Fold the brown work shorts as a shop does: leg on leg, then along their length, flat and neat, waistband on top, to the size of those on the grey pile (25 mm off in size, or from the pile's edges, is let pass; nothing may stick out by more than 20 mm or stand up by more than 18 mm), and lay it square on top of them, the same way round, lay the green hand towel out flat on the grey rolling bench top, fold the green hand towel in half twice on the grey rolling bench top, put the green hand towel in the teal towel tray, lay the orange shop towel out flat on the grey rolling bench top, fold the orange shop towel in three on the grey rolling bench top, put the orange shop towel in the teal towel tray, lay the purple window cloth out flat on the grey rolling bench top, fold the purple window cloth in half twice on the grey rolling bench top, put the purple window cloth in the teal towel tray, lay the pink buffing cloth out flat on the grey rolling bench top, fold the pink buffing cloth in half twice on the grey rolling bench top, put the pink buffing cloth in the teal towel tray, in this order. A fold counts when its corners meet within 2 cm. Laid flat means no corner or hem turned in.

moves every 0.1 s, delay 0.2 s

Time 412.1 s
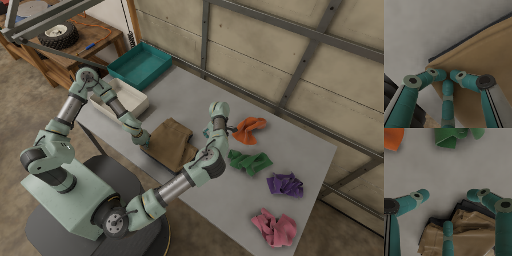C557 R532749399500600500428500430067t500459647i536521646m464521646e518679330 L434772402508599511558486581008t500512646i511494646m490494646e383670425

Lm498499501
hold
L498498499
L498493499
L498485499m497499501
L498477499
L496471500m499499500
L493468502i500501500m501500500
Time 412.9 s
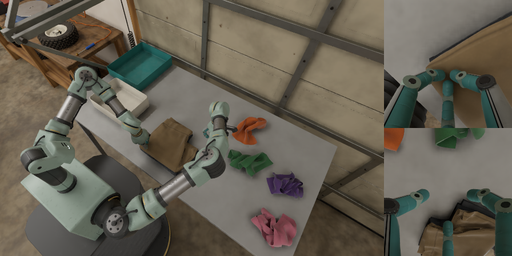C557 R532749399500600500428500430067t500459647i536521646m464521646e518679330 L434768402508599511558486581011t500512646i512492647m488493647e382667424

L489468507i499502499
L485470513
L482475517
L480480519
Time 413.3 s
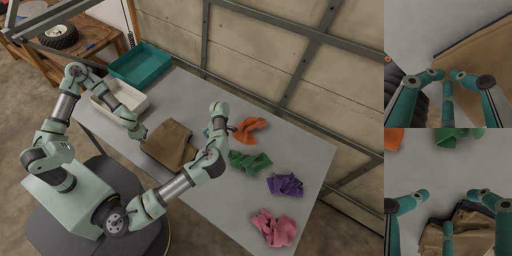C557 R532749399500600500428501430067t500459647i536521646m464521646e518679330 L432758403508599512558486581010t500512646i512493647m488493647e377661424

L479485518
L479487518
L481490515e473503505
L485493512
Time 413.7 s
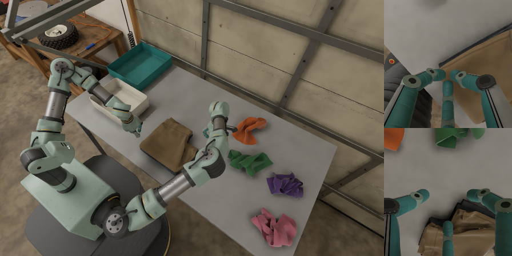C557 R532749399500600500428500430067t500459647i536521646m464521646e518679330 L425751410508599511557486581010t500512646i511494647m489493647e365657424

L490496506e486508505
L494498503
hold
hold
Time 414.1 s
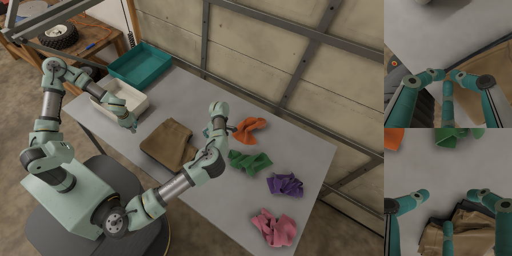C557 R532749399500600500428501430067t500459647i536521646m464521646e518679330 L420749414508599511557486581010t500512646i511494647m489493647e356657425

hold
R491499498500499500500
R483500498500498500500
R472502496500496500500
R465504494500496500500
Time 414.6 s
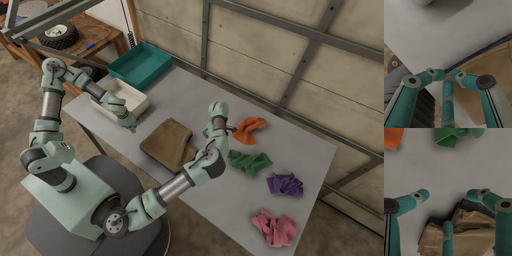C557 R531749399500600500429500430067t500459647i536521646m464521646e518679330 L420749414508599511558486581010t500512646i511494647m489493647e355658426

R456505493500495500500
R451506494500494500500
R448508496500494501500
R448512498500494501500
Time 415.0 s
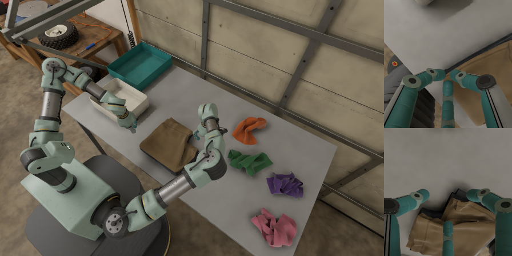C557 R515751397501600500434501425067t500459647i536521646m464521646e519677327 L419749414508599511558486581010t500512646i511494647m489493647e355658426

R448515499500495501500
R450516498500496500500
R454516498
R459515497
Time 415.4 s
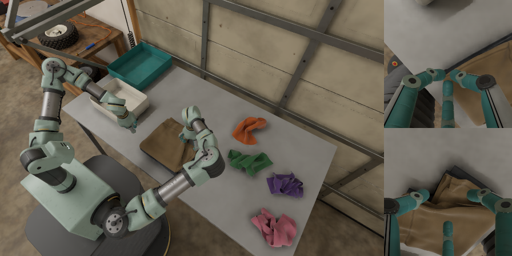C557 R497757396500600500439500421067t500459647i536521646m464521646e517678331 L419749414508599511558486581010t500512646i511494647m489493647e355658426

R468513498
R476511499
R487507500
R494502500
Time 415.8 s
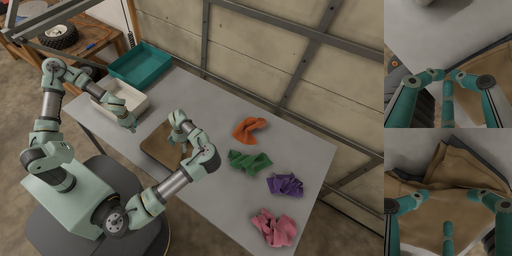C557 R484762396500600500439500421067t500459647i536521646m464521646e514681336 L419749414508599511558486581010t500512646i511494647m489493647e355658426

hold
hold
hold
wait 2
R501499499
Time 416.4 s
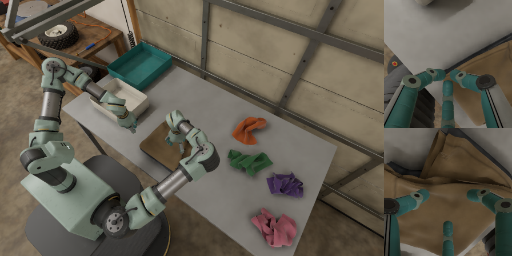C557 R483763396500600500439500421067t500459647i536521646m464521646e514682337 L419749414508599511558486581010t500512646i511494647m489493647e355658426

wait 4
R500501498
R500504498
R500506498
R500506499
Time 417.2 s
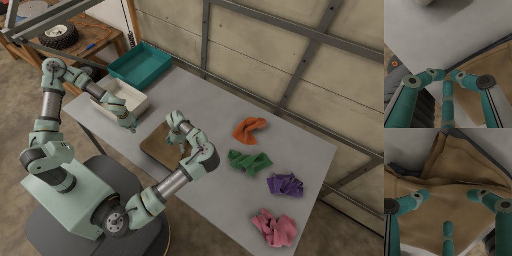C557 R483763396500600500439500421067t500459647i536521646m464521646e514682337 L419749414508599511558486581010t500512646i511494647m489493647e355658426

R500505499
R500506499
R500506499
R500506499
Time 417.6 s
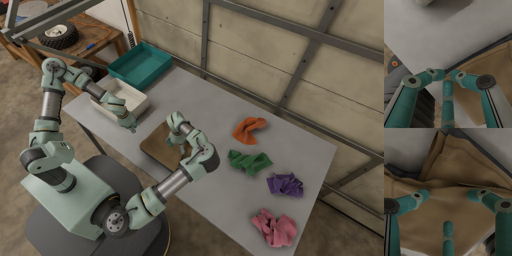C557 R483766396500600500439500421067t500459647i536521646m464521646e514684337 L419749414508599511558486581010t500512646i511494647m489493647e355658426

R500505499
R500506498
R499506498
R499506498
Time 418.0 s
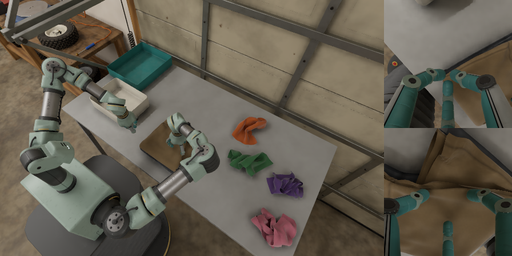C557 R483768396500600500439500421067t500459647i536521646m464521646e514685337 L419749414508599511558486581010t500512646i511494647m489493647e355658426

R500506499
R500506499
hold
hold
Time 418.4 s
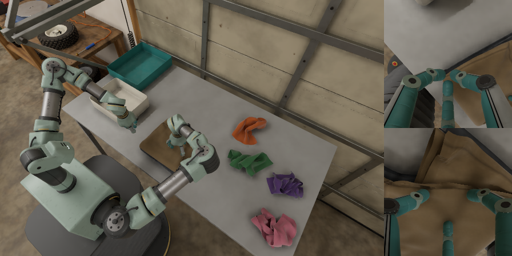C557 R484771396500600500439500421067t500459647i536521646m464521646e514687337 L419749414508599511558486581010t500512646i511494647m489493647e355658426

Rm500500501
hold
hold
Ri500499500
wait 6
R499496498
R499488497
R500477496i500500501
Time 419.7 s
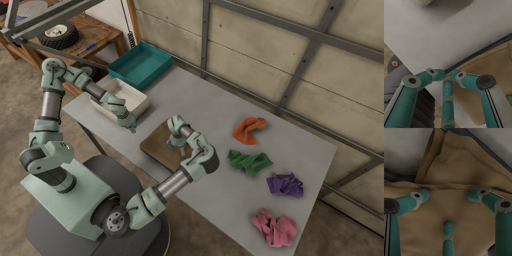C557 R484772396500600500439500421067t500459647i536520646m464521647e514687337 L419749414508599511558486581010t500512646i511494647m489493647e355658426

R503467495
R510460494i500501500
R519457493
R528460492
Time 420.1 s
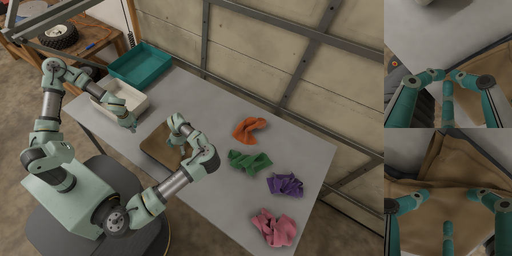C557 R484764395500600500439501421067t500459647i536520647m464521647e515681334 L419749414508599511558486581010t500512646i511494647m489493647e355658426

R535466489
R540473487
R544478486
R547481486
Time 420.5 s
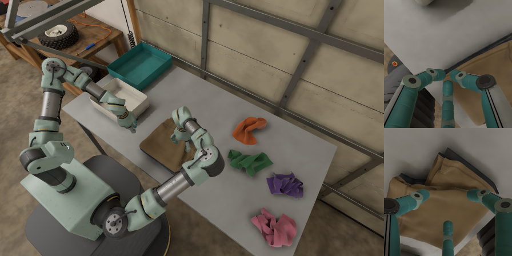C557 R495750392500600500439500421067t500459647i536521647m464521647e519674326 L419749414508599511558486581010t500512646i511494647m489493647e355658426

R549485486
R550487486
R551489485
R549490485500500500500
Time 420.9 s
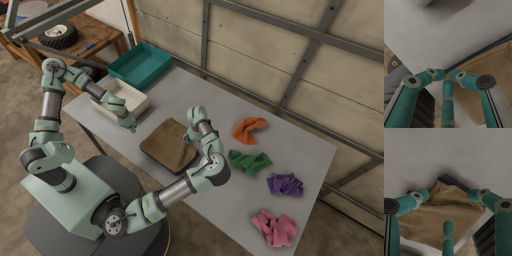C557 R512744387500600500439500421067t500459647i536521647m464521647e522672317 L419749414508599511558486581010t500512646i511494647m489493647e355658426

R545492485
R537495487
R530497490
R520499493
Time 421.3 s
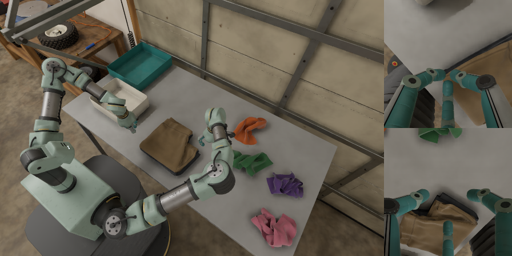C557 R530741383499600500439500421067t500459647i536521647m464521647e525672312 L420749414508599511558486581010t500512646i511494647m489493647e355658426

hold
hold
hold
hold
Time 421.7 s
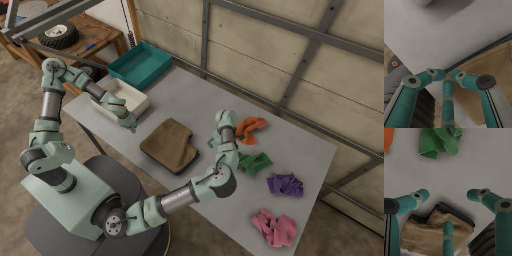C557 R537741381499600500439500421067t500459647i536521647m464521647e525673311 L420749414508599511558486581010t500512646i511494647m489493647e355658426

hold
R498498500
hold
hold
R498499500
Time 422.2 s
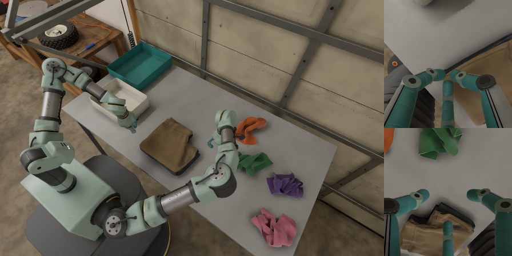C557 R537741381500600500439500421067t500459647i536521647m464521647e525672311 L420749414508599511558486581010t500512646i511494647m489493647e355658426

hold
hold
hold
B500498500
B500493502
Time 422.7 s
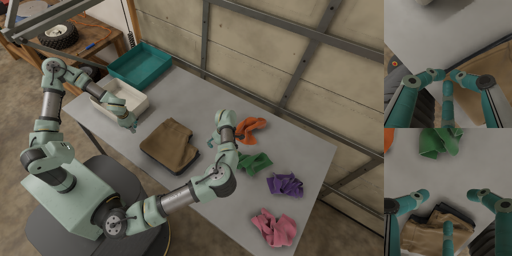C557 R537741381500600500439500421067t500459647i536521647m464521647e525673311 L420749414508599511558486581010t500512646i511494647m489493647e355658426

B500484504
R501499497 B501475506
Re498498505 B501467508
B501459509
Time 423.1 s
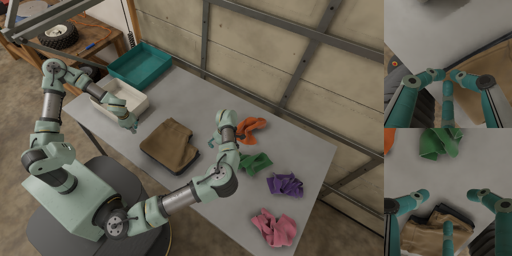C557 R539740380500600500440500420067t500459647i536521647m464521647e530673309 L422749412509599511557486581010t500512646i511494647m489493647e358658422

B501452511
B502446513
B502441514
B502437515
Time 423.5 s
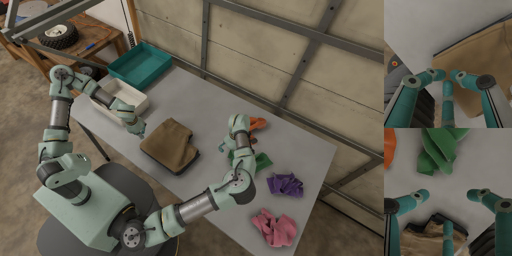C557 R554741374500600500442500418067t500459647i536521647m464521647e545672304 L436749402508599512554486583010t500512646i511494647m489493647e371658411

B502433516
B502431516
B502429516
B502429516
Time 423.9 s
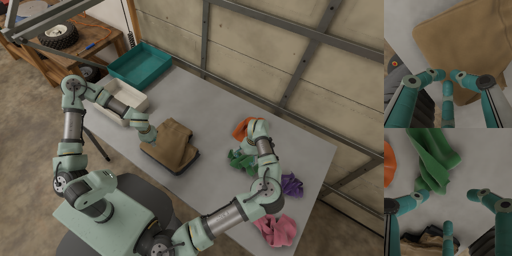C557 R573741366500600500446500416067t500459647i536521647m464521647e568672296 L454749390507599512550486585010t500512646i511494647m489493647e389658395

B503430517
B503433516
B502437515
B502441514
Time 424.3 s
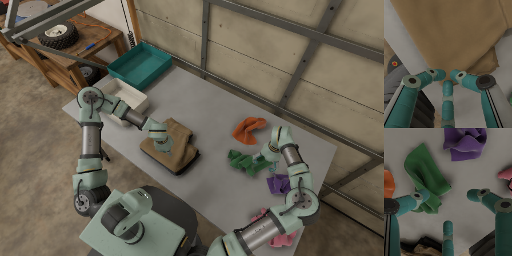C557 R595741359499600500450500413067t500459647i536521647m464521647e592672289 L475749377506599513546486587010t500512646i511494647m489493647e409658380

B502446513
B501452511
B501459509
B501466508
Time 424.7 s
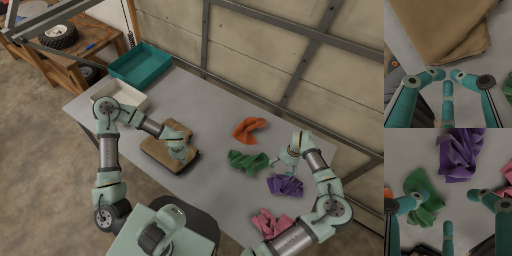C557 R612741355499600500453500412067t500459647i536521647m464521647e612672285 L491749368506599513543486589010t500512646i511494647m489493647e425658368

B501475506
B500484504
B500492502
hold
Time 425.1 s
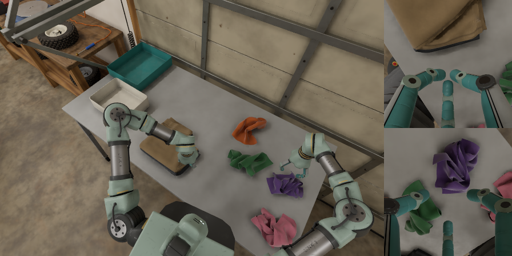C557 R621741353499600500455500411067t500459647i536521647m464521647e620671283 L499749364506599513542486590010t500512646i511494647m489493647e432658364

hold
hold
hold
hold
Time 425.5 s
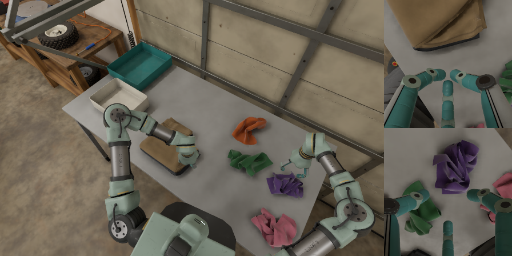C557 R620741353500600500455500411067t500459647i536521647m464521647e622672282 L499749364506599513541486590010t500512646i511494647m489493647e434658363

hold
hold
hold
R498499501500499500500t500503500i498498500m503498500 L503498498501503500500t500503500i502499500m498499499
